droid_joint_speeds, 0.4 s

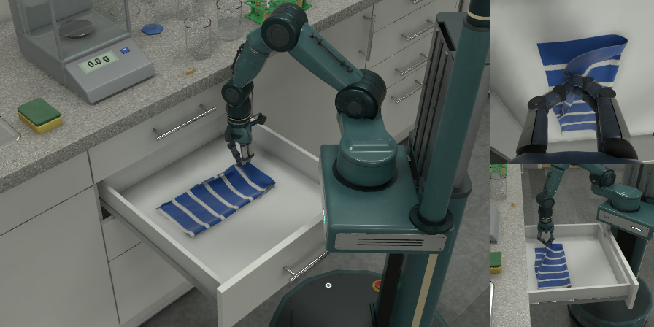R joints 88 -66 47 111 2 24 -156, 349 -250 682, -3 3 -100, -67 74 4, 0, tips 0 -5 120, 10 5 122, -10 6 122. Torso joints 551. Camera 307 1174 1853, 2 -77 -64, -100 -2 0

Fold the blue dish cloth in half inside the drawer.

[-0.06, 0.26, 0.39, -0.37, -0.06, -0.03, -0.22, 0.99, 0.000, 0.000, 0.000, 0.000, 0.000, 0.000, 0.000, 0.000, 0.000, 0.000]
